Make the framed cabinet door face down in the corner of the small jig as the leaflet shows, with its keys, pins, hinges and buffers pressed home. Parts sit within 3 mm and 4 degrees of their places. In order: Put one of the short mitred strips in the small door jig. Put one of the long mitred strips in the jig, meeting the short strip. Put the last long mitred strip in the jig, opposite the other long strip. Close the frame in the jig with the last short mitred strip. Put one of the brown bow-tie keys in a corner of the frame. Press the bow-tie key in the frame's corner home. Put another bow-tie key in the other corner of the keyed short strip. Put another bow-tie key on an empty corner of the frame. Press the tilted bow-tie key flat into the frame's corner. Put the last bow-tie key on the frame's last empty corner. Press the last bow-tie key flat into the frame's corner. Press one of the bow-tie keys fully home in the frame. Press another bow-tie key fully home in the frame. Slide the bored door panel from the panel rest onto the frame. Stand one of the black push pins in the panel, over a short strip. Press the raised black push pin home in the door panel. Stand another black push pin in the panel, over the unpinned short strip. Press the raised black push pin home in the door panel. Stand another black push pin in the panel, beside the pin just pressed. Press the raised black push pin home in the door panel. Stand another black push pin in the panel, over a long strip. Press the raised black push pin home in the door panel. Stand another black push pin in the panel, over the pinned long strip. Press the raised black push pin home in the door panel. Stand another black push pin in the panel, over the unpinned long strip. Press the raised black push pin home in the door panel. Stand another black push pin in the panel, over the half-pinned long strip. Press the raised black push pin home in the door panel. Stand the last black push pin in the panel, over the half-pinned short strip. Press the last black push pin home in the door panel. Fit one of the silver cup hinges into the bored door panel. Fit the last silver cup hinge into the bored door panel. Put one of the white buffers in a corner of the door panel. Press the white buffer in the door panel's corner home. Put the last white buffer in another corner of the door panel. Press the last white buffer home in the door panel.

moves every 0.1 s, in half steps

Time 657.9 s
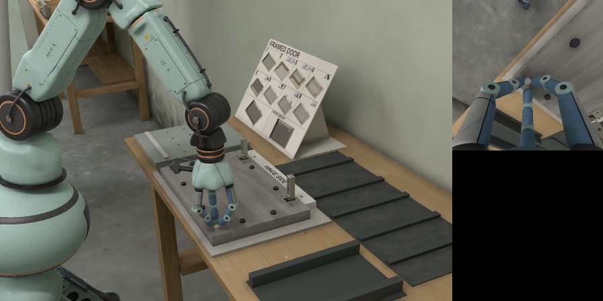C523 R484658522500600500578500562014t500486647i514508647m488507647e433531551

Rt500505500i496497500m505497499
Rt500505500i496497500m505497500
Rt500505500i496497500
Rt500505500i495498500m504497500
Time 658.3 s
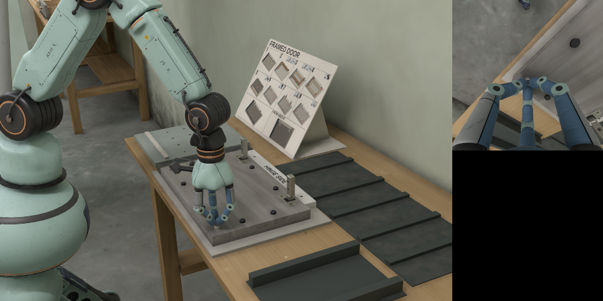C523 R484658522500600500578500562003t500491647i510505647m492504647e433531551

Rt500505500i495498500m504497500
R502500500i495497500
Rt500503499i497498499m504498498
Rt500507496i492495495m509494494
Rt500510495i489493493m513492492
Rt500510495i489493493
Rt500510495
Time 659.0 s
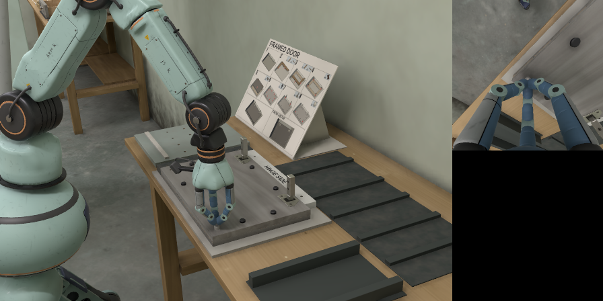C523 R484658522500600500578500562000t500494647i506504647m494504648e433531551

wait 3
R500502500
R500504500
R500506500
R502508500
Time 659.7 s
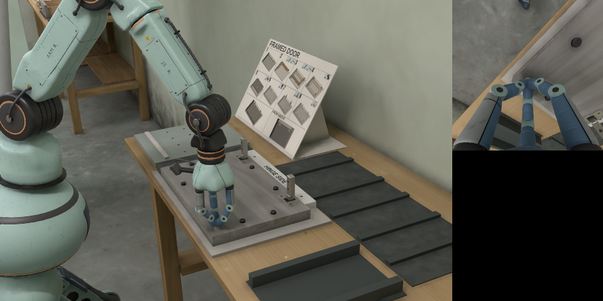C523 R485659522500600500578500562000t500494647i506504647m494504648e433531551

R500508500
R500508500
R500508500t500508496i491494495m511493494
R500510500i492495495m510494494
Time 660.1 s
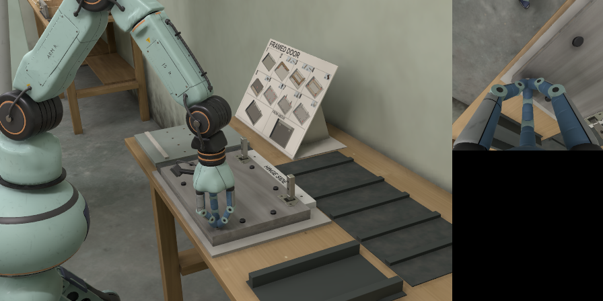C523 R485659522500600499578500562000t500494647i507504647m494504648e434532550

R500500500
Rt500508496
Rm510494494
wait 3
R498502500
R498506500
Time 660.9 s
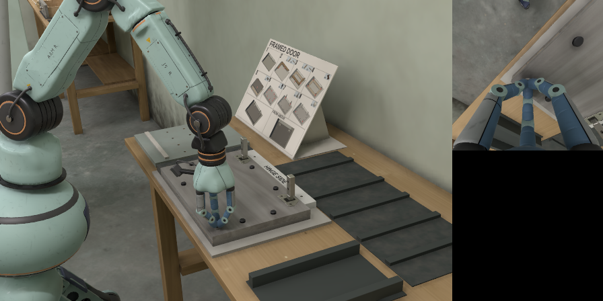C523 R485659522500600500578500562000t500494647i507504647m494504648e434532550

R498512500
R498516500
R498516499500500500500
R498518499
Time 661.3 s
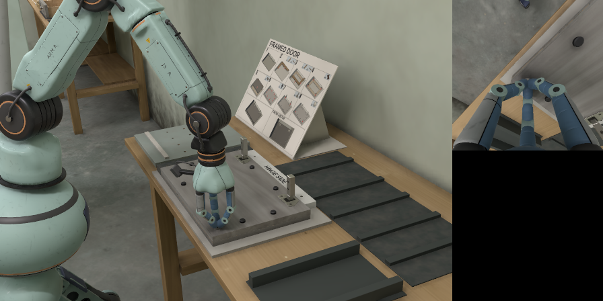C523 R485660522501600499578500562000t500494647i507504646m494504648e434532550

hold
hold
R500520500
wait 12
R500508500
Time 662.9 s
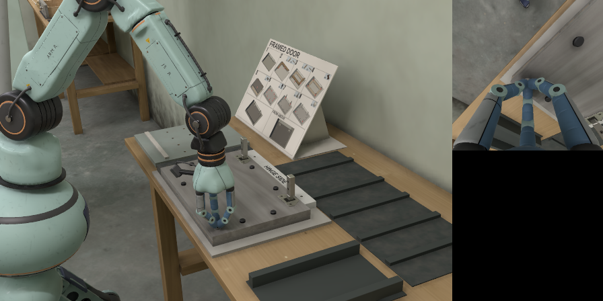C523 R485660522501600499578500562000t500494647i507504646m494504647e434532550

R500512500
R498510500
R498506500
R500502500
R500498500
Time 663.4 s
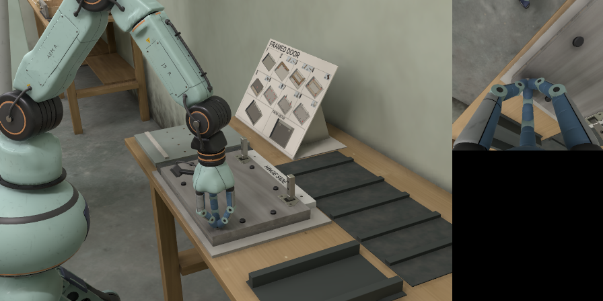C523 R485659522500600499578500562000t500494647i507504647m494504648e434532550

hold
R500498500i491495495
R500498500t500509496i490494495m511493494
Ri489493494m512492493
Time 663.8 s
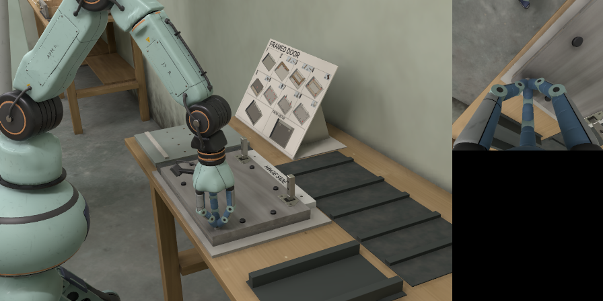C523 R485659522500600499578500562000t500494647i507504647m494504648e433532550

Rt500510495
Rm512492492
Rt500509495
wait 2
R500484500t500507495i491495494m510493493
R500470502t500499498i499499497m501499497
R500464516t500489499i508504499m491504498
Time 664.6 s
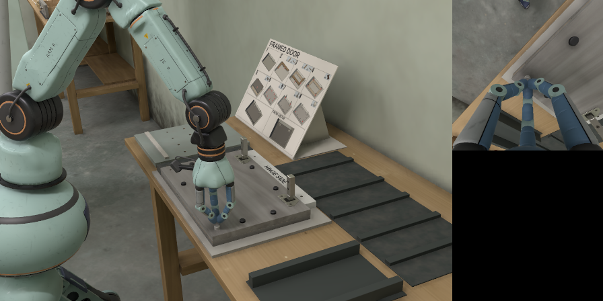C523 R485656522500600499578500562000t500493647i507504646m494504647e432530551

R498466533t500487500i511506500m488507499
R495472555i510506501
R492480568
R493486570t500498500
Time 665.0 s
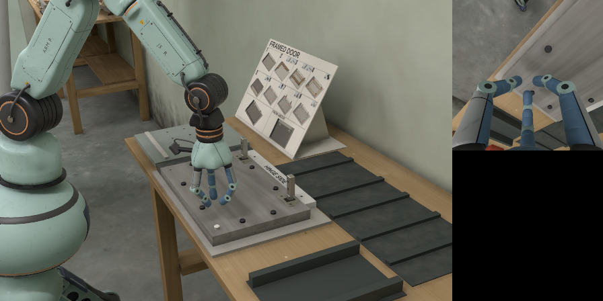C523 R484649533501600499578500562023t500480647i517510646m483510646e426526558

R492492568
R494494565
R493496564
R491494562
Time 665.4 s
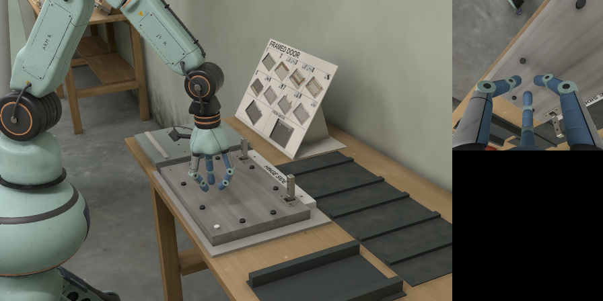C523 R482648548501600499578500562025t500480647i518510647m482511646e423523564

R487492563
R486492566
R486496566
R489496565
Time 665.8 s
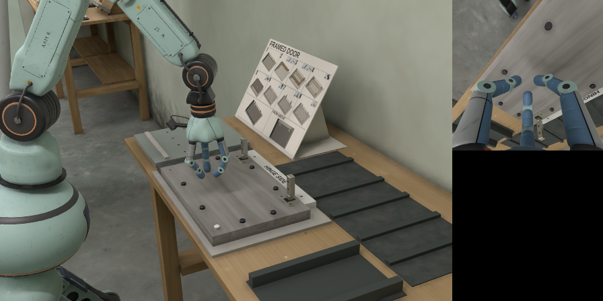C523 R479647562500600499578500562025t500480647i518510647m482511646e419521569

R490496566
R490496566
R490496566
R490498566
